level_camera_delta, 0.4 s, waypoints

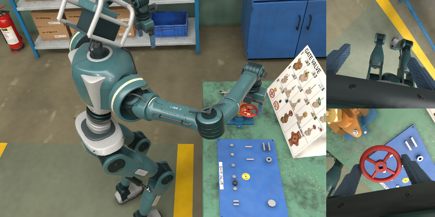R 260 1019 933, 0 100 0, 88 0 -48, 77. L -165 909 1329, 0 100 0, 53 0 -85, 110. Base. Camera 1196, -7 72 69, 100 9 0

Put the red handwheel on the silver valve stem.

R493472589499467500491 L500500500 B500500500
